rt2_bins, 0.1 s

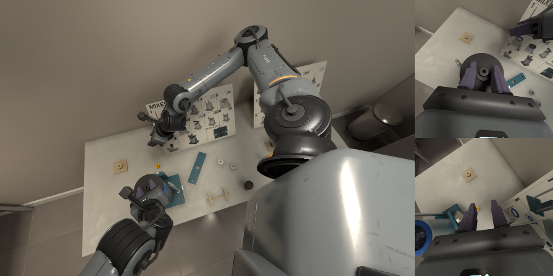R 471 -299 224, 58 8 -81, 13 -99 0, 34. L 399 -102 270, 54 -46 -70, -66 -75 0, 35. Camera 174 -61 849, 10 -43 -90, -97 -22 0

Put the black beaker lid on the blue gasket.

0 128 128 128 128 128 128 164 128 128 125 128 128 128 254
